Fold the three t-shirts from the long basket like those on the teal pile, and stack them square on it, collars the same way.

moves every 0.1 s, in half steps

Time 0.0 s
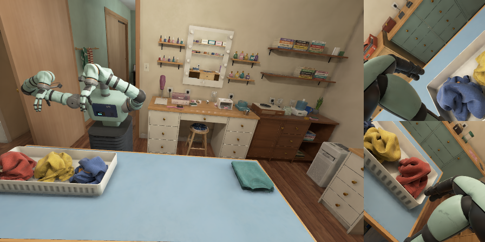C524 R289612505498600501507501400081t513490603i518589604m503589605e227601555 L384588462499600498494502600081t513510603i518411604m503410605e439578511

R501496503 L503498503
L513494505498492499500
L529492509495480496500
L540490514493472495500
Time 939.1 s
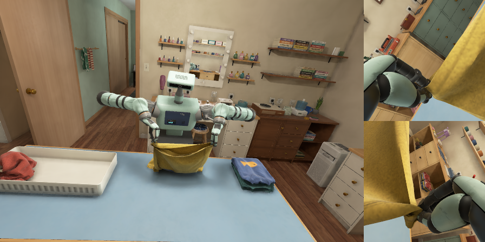C524 R473615434501594467581480445000t510542601i517547605m504542602e391584494 L558615435500598481528518594000t510456602i519457605m502458604e623590505

R503544454502500501500 L502544453e489538474
R505540457502500501500 L502538458
R503548460 L503548460
R504544458 L505544457
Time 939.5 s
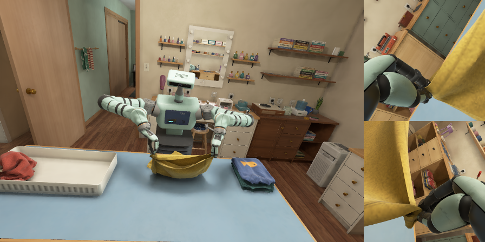C524 R474626424500595469582482445000t510542601i517547605m504542602e395587488 L559625424500598481528518594000t510456602i518457605m502458604e620598500

R503542456500500500500 L505542455498500499500
R505540457 L505542457
R506540459500502500500 L504542458
R503540460 L504540458496500500500
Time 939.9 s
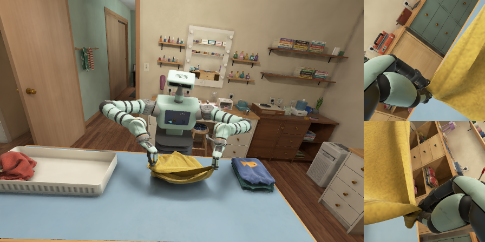C524 R475636413500595470581482445000t510542601i517547605m504542602e399594483 L560636414500598481528518594000t510456602i518457605m502458604e617605496

R501540460500500500500 L504540458
R502542458 L504540458
R504542458 L502540458
R504542458 L502542458
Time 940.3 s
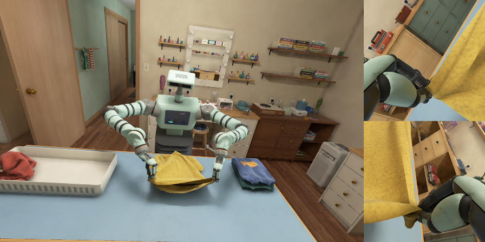C524 R476646403500596470582483445000t510542601i517547605m504542602e405600477 L561646404500598480528519594000t510456602i518457605m502458604e612611491

R504542458500500500500 L504542458496500500500
R504540458 L505538457
R504540458500502500500 L504538458
R502540458 L502540458
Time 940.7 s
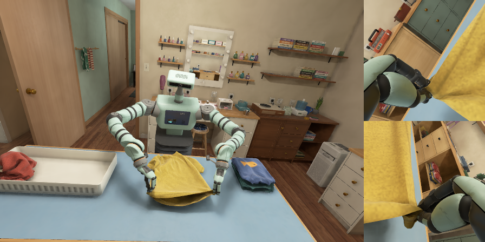C524 R476656393500596472581483444000t510542601i517547605m504542602e413608473 L562656393500598479528521594000t510456602i518457605m502458604e606617487

R502542458500500500500 L502540458
R503540460 L502540458496500499500
R503536465496500499500 L502536462
R503532467 L503530467494498500500e461518478
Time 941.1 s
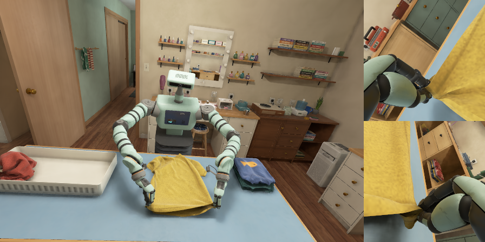C524 R477666384501596472582483445000t510542601i517547605m504542602e423617469 L562666383500598478528521594000t510456602i518457605m502458604e597622483

R502530468494502500500 L503528467492498499500
R503526471 L503528467494500500500
R503512486496500500500 L501512481
R502502501 L501500498
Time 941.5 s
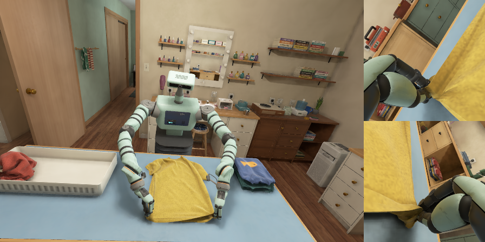C524 R477673377501595469581481445000t510542601i517547605m504542602e432623467 L563672376500597475528524593000t510456602i518457605m502458604e590625480

L498494506t505485492i498515493m502506498
Lt504492496i498510496m501503499
Lt504495498i499508497m501502499
hold
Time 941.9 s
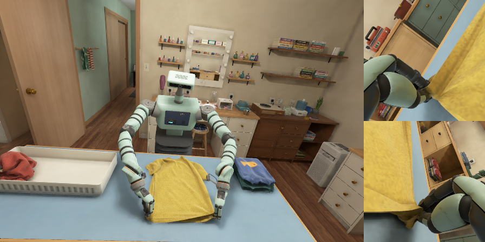C524 R477673377501595469581481445000t510542601i517547605m504542602e432623467 L563672376500597474528525593000t510457602i518457605m503457604e590625480

hold
R499494508
L500494506
R500496506
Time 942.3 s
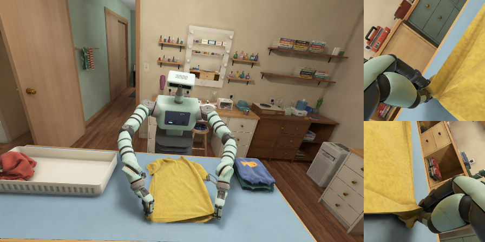C524 R477673377501595468581481445000t510542601i517547605m504542602e431623468 L563672376500597474528525593000t510457602i519457605m503457604e590625480

hold
hold
hold
Rt505516492i499482492m500496499 Lt503496498i498506497m500502499
Rt504505498i500490496m500501501 Lt503504501i499501499m500498500
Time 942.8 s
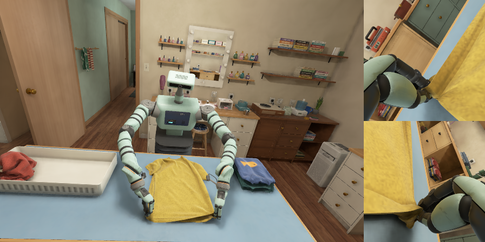C524 R477673377501595469581481445000t511542601i519547605m504542603e431623467 L563672376500597474528525593000t510457602i518457605m503457604e590625480

Rt503492502i500500499m499506502 Lt503512502i499495500m500494501
Rt502487503i498503500m499508502 L500498504t503515503i500493500m500493501
Rt502485504i499503500 Lt503517503i500492500
Rt502488503i499503500 Lt504514503i499494501
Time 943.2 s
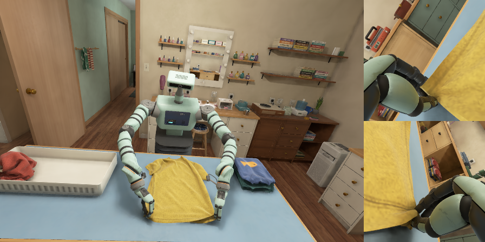C524 R477673377501595469581481445008t513529604i518550605m503550605e431623467 L563672376500597474528525593008t512471604i518450605m503450605e590625480

Rt500496501i500501500 Lt501506501
Rt500501500 Lt500500501i500500501
R498496506t500498499i500504500m500504500 Lt499502500i500496500m500496500
R498498506 Li500495499
Rt500497500 L498496506i500496499
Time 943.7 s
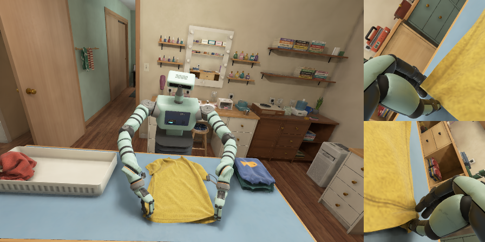C524 R477673377501595468581481445014t513526604i518553605m503553605e431623468 L563672376500597474528525593016t513475605i517446605m503447605e590625480

hold
hold
Li500501500
Rt500495500i500504500m500505500 Lt500505499i500496500m500495500
hold
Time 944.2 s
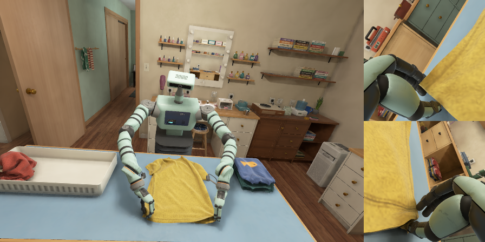C524 R477673377501595469581481445021t513522605i517556605m503556605e431623468 L563672377500597474528525593023t512478604i518443605m503443605e590625480

Rt500496500 Lt500504500
hold
Rt500496500i500504500m500504500 L500498504t500505500i500495500m500495500
R498498506t500495500i500505500m500505500
Rt500496500 Li500496501
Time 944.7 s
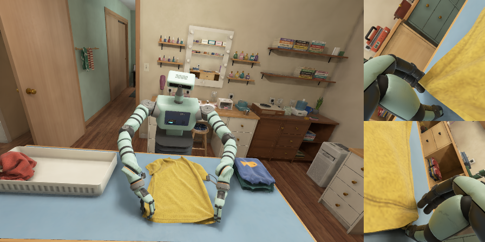C524 R477673378501595469581481445031t513517605i518561605m503562605e431623468 L563672377500597474528525593034t512484604i518438605m503438605e590625480

hold
hold
hold
R495492502 L500496500496500500500
R486488497496500500500 L506492491489500500500
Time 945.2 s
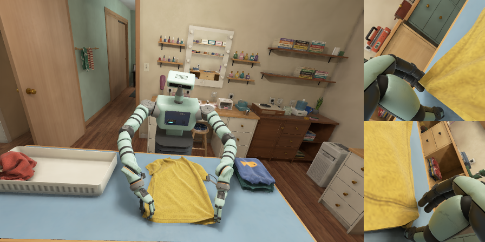C524 R476673377501595469581481445035t512516605i518563605m503564605e431623468 L563672376500596473528526592036t512485604i518436606m503436605e590626480

R481484494494500500500 L509492484486500498500i500500499
R479484494494500500500 L509494482486500498500
R477484493494500500500 L511492483486500498500
R478484491494502500500 L511492483485498500500i500499500
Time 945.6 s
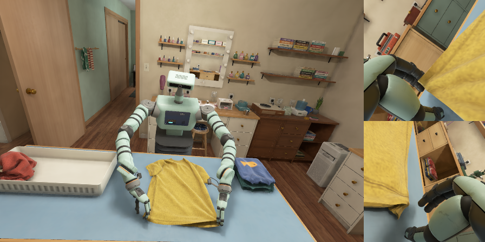C524 R472671374501593464581478446035t512516605i518563605m503564605e429623468 L565671371501593463528535589036t512485604i518436605m503436605e588627480

R482476497t500499500i500501500 L508484490489500500500m500499500
R490464509503504499500 L507468505498500499500i500499500
R494456515507506499500i500501500m500501500 L506456513503500499500t500501500i500498500
R493454517510508497500t500499500e488466497 L506454513504500500500
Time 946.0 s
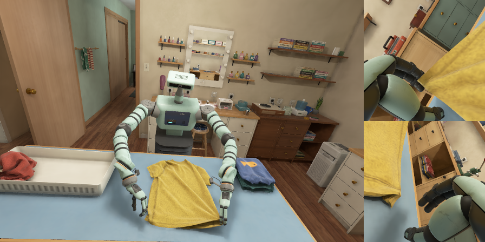C524 R469664375501594465580479443037t512515605i518564605m503564605e426620468 L567665370502592460528538588037t512485604i518435605m503436605e590625480

R495454517510508497500t500498500i500501500m500502500 L506454513506500500500m500499500
R494456515509506499500 L506456511506500500500
R497456523509508499500i500501500 L502454522508500501500i500499501
R501454535510510497500 L499452540510502502500
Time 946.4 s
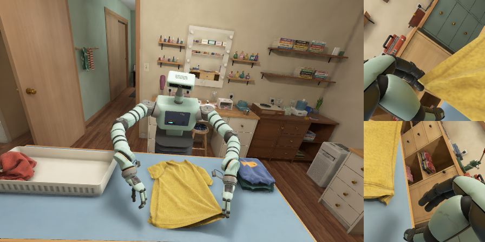C524 R468655378500596472576482437039t512513605i518565605m503566605e421611469 L568656372501594465528533590039t512486604i518434605m503435605e594620480

R504452545512510498500 L495452554511504500500e537470515
R505454547511510500500 L494454558513504501500
R505456547511510500500 L493454555513504501500i500501499
R505458547511510500500 L493456555513504499500
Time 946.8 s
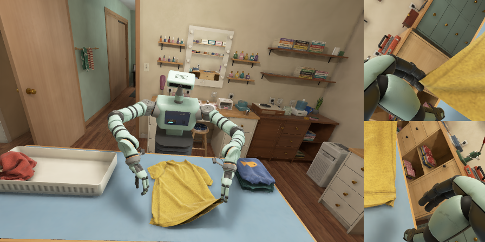C524 R469645388498598480570486430040t512513605i518565605m503566605e414602472 L567646384500596472531526592039t512486604i518434606m503435605e603613485

R504456545511510500500 L494456553515502500500i500501500
R504456545511510500500 L494454553514502502500
R505456545511510500500 L492452553513504501500
R505456547511510500500 L492452553513504499500
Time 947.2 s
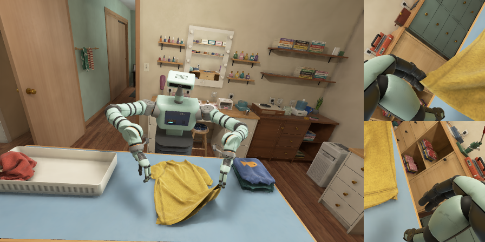C524 R470636398497599487564492424040t512513605i518565605m503566605e409594475 L565637396500598482533517593039t512486604i518435606m503435605e609607488

R505456545511510500500 L494454553515504500500
R506456543511510500500 L494454553514504502500
R504458543511510500500 L494454553514504502500
R504458545511510500500e499466513 L494452553513504501500
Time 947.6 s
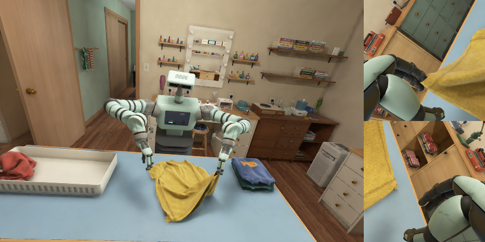C524 R471627408496600495557498418040t512513605i518565605m503566605e407587479 L564628407500600492535508593039t512486604i518435606m503435605e613600492

R504456545511510500500 L492452553513504501500e504466510
R503456546511510500500e502468512 L491452555515504500500
R503464546511510500500 L494462553513500499500e504478506
R503454551508508501500e497464518 L491452555509496499500
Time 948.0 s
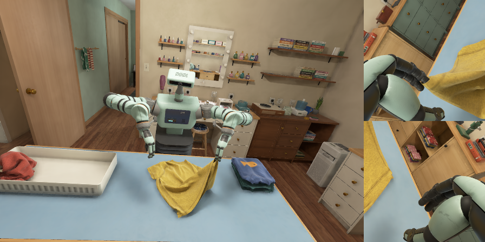C524 R473617418497600502551504414040t512513605i518565605m503566605e406579482 L562618419500600500537500593039t512486604i518435606m503435605e615591496

R501466556509506504500 L489464558510494497500
R501450556507506505500 L489450558509494499500
R501456563507506505500 L488458562509494499500
R501456561507506503500 L489458560508494497500
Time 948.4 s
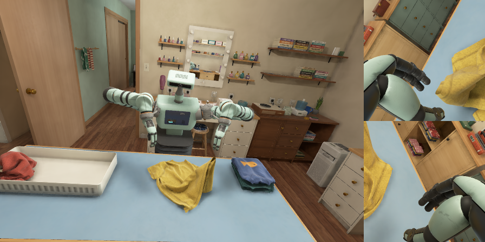C524 R473609431494599508546510412040t512513605i518565605m503566605e404572488 L560610432501600507533493594039t512486604i518435606m503435605e617585500

R503456557507506503500 L489458558510494497500
R502458555507506503500 L488460556510494497500
R501458556509506504500 L490458556510494497500
R502458559509506504500 L489458558509492499500
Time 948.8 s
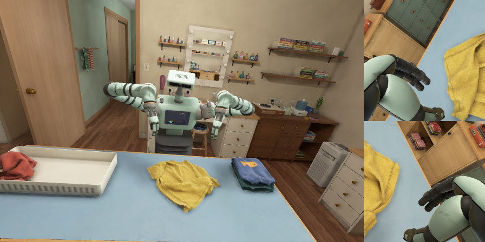C524 R473600444492599514541516410040t512513605i518565605m503566605e403566492 L558601445503599513528487595039t512486604i518435606m503435605e617577504

R504458560507506503500 L491458559507492499500
R502458559507506503500 L491460559508494497500
R500458558507506503500 L489460558510494497500
R500460558509506504500 L488460556509494499500
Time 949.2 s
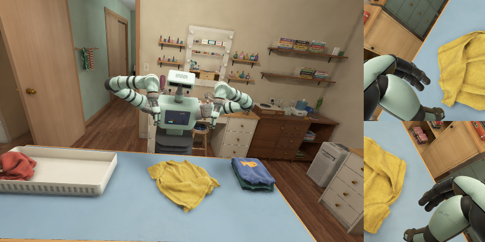C524 R474591457491598520536522409040t512513605i518565605m503566605e403560498 L556593459503598519522481596039t512486604i518435606m503435605e616570509

R501470546507504503500 L491468544507496499500
L497484523
R500494504
R500498500
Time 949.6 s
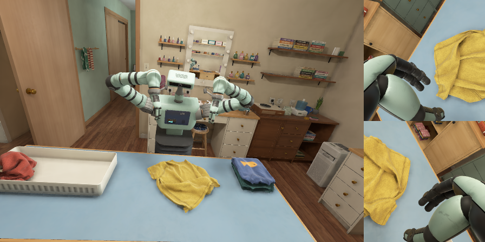C524 R474588463490597523534525409040t512513605i518565605m503566605e403558500 L556589465504598522521478595039t512486604i518435606m503435605e616567511

hold
L499496504
hold
L499496504
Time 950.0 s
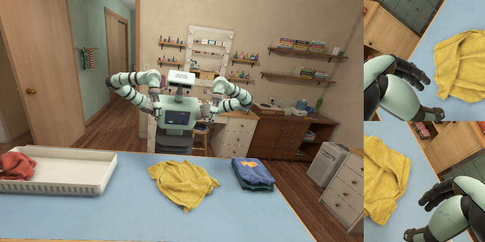C524 R474588463490597523534525409040t512513605i518565605m503566605e403558500 L555589464504598522521478595039t512486604i518435606m503435605e616566511

hold
L499496502
hold
hold
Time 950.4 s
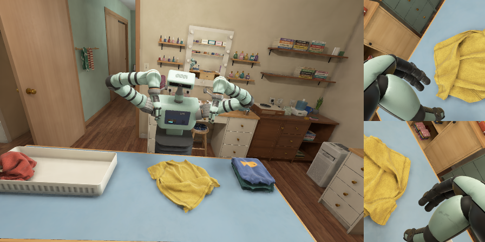C524 R474588462490597523534525409040t512513605i518565605m503566605e403558500 L555589464504598522521478595039t512486604i518435606m503435605e615566511

R514514482496500500500t500501500m500499500e515518480 L511516494497510501500e511532494
R528532462492500499500i500499500 L523534486495520502500
R537540452493502497500t501505500i500497500 L528542479494524504500
R536534454491502496500t500501500i500499500m500499500 L527538481494526504500t501500500i500501500
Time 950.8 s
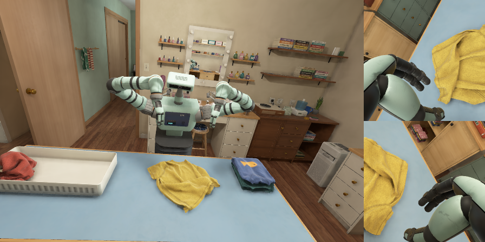C524 R479594455491598519534521408038t512515605i518564605m503565605e407561494 L559596460504598518533481593039t512486604i518435606m503435605e620574511

R532538459489500496500t500504500i500498500m500499500 L528540485494526504500m500501500
R529538460489500496500t500499500i500499500m500498500 L527538487494524504500m501500500
R530540458491500496500 L526540484495524502500t500499500m500501500
R531542454491500496500t500499500 L525542480495524502500t500500501i500501500
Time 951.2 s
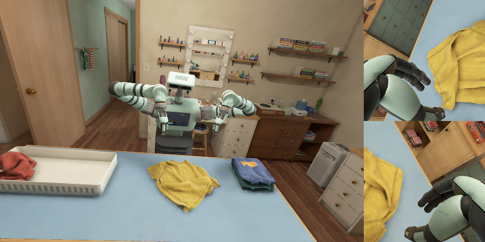C524 R487603445493599513534514407035t513516605i518563605m503563605e412565487 L565605456505599513551486585038t513486604i518435606m503435605e625583514

R532540453491502496500 L525542480494524504500t500496500i500504499m500501500
R531538454489502496500 L526540483494524504500t500499500i500501500
R531538456489500496500t500501500m500499500 L528540485492524503500
R531538456491500496500t500502500i500499500 L526540484493526501500m500501500
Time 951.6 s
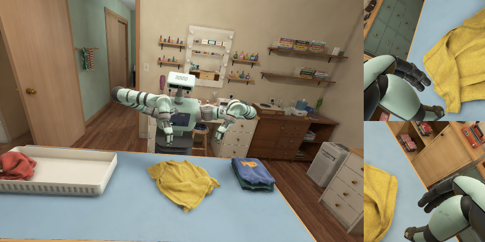C524 R494613433496600506534507406034t513516605i518562605m503563605e418571480 L571615450504600508566492574035t513484604i518437605m503436605e629590517

R531538454491502496500t500505499i500497500 L526540484495526502500
R529540454489502496500t500501500i500499500 L524542484495524502500
R529544454491500496500 L518546483495522502500
R531548454493502497500 L509546484495522502500
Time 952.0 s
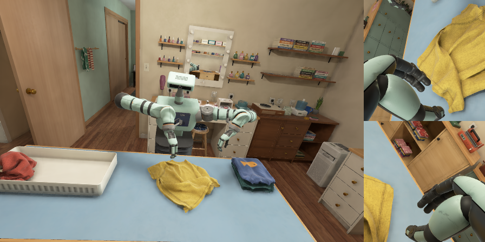C524 R501623423498600500533501406031t513518604i518561605m503562605e426577473 L575626445503600503579496561036t513485604i518437606m503437605e631595518

R531552456492502499500 L504546484496522500500
R531552456492502499500 L504548484496522500500
R531552454493502497500 L506548485494524500500
R533550455492502499500 L506546485494522500500
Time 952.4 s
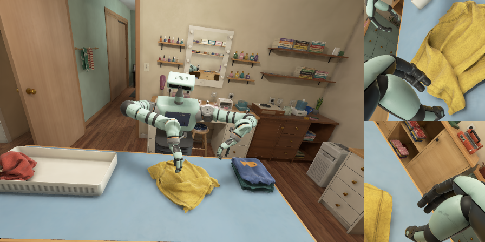C524 R509635412498600496532497405032t512517605i518561605m503562605e435586468 L576637441503600499589498546036t513485604i518437606m503437605e631602516

R532550457490502498500 L504546484495522502500
R531552456491504496500 L506546485495522502500
R531552454492504499500 L506546485496522500500
R531552454492502499500 L504546484496522500500
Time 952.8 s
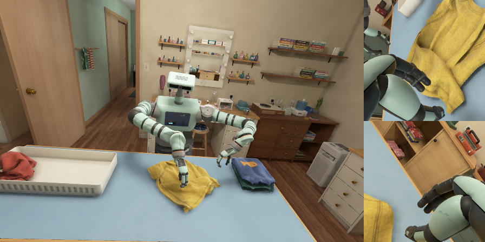C524 R517647401499600491530492405032t512517605i518561605m503562605e447596465 L577648436500600495596501529036t513485604i518437606m503437605e630610512

R531552456492502499500e565548498 L504546484494522500500
R527548459492502499500 L503542486494520500500
R517526474 L502524494496512500500
L500504500498504499500
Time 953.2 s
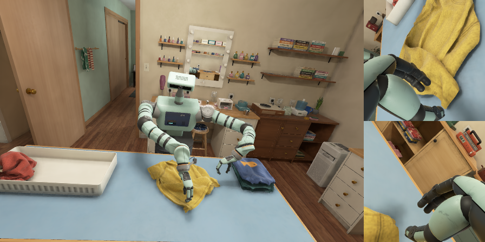C524 R523658392499599488529489405032t512517605i518561605m503562605e459604465 L578657433499600491599503516036t513485604i518437606m503437605e628616510

hold
hold
hold
hold
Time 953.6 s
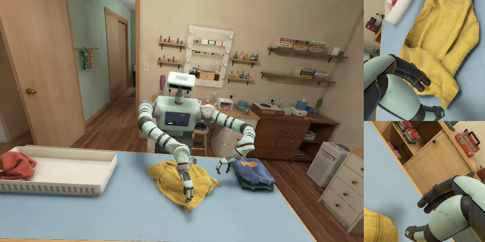C524 R523657392499599487529487405032t512517605i518561605m503562605e459604465 L578657433499600491599502515036t513485604i518437606m503437605e628616509

L498498499
R497498503 L498498499
hold
hold
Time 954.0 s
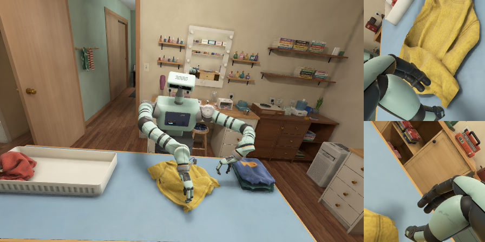C524 R523658392499599487529487405032t512517605i518561605m503562605e459604465 L578657433499600491599502515036t513485604i518437606m503437605e628616509

R497496503
hold
R502502505499494502500
R512514507498486506500
R518522509497480507500
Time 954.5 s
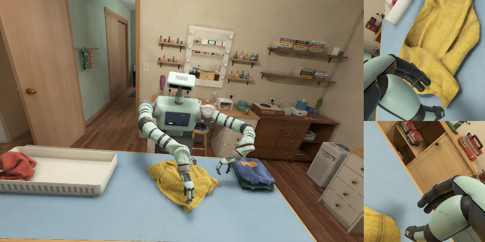C524 R524660392497599486534488407032t512517605i518561605m503562605e460606465 L578657433499600491599502515036t513485604i518437606m503437605e628616509

R518526509497476507500
R517524511497476507500
R517522511496478509500 L497496501
R520524510498476510500
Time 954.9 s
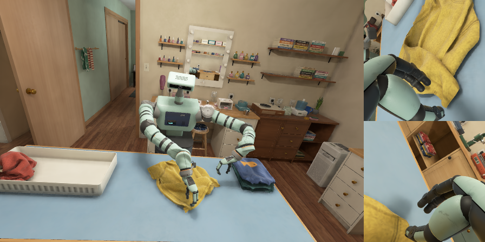C524 R528666393493598483551489415032t512517605i518561605m503562605e463610466 L578657432499600491599502515036t513485604i518437606m503437605e628616509

R520524510499476508500
R513524510498482506500
R504524506
R497522503
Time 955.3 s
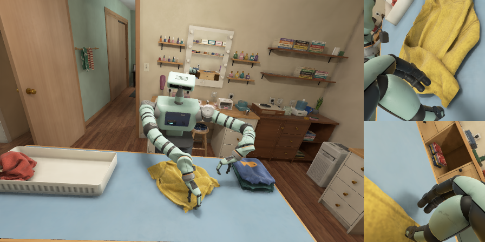C524 R531672394491598481562491422032t512517605i518561605m503562605e467615467 L578657432499600491599502515036t513485604i518437606m503437605e628616509

R496524505
R493518501
R484504496
R478504489
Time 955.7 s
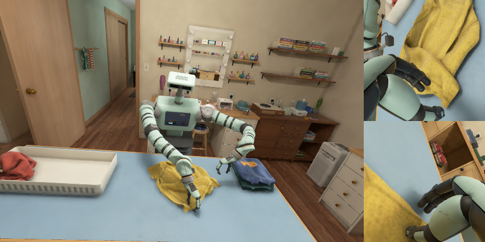C524 R530675394491598481562491422031t513518604i518561605m503562605e468618467 L578657433499600491599502515036t513485604i518437606m503437605e628616509

R476506484
R477504487t500498500
R477504488
R475504488
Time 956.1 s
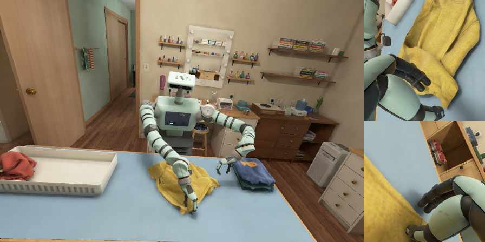C524 R526675390491598482562491422030t514519604i518561605m503562605e467619467 L578657433499600491599502515036t513485604i518437606m503437605e628617509

R475504488t499496501
R477504488
R475504488t498495501
R475504488t498495501
